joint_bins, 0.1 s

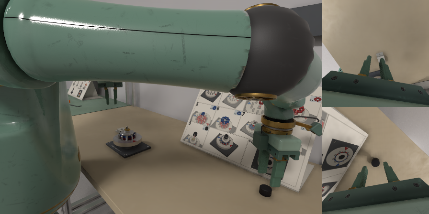R joints 95 33 -106 67 -110 88 -149, 588 -265 55, -1 0 -100, -40 -92 0, 46. L joints 85 91 -81 136 -125 106 86, 313 373 142, 0 0 -100, 97 -25 0, 25. Torso joints 333. Base. Camera 166 -532 338, 40 88 -24, 91 -41 0

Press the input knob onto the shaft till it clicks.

127 127 128 127 128 127 129 106 128 128 128 128 128 128 128 57 128 128 128 128
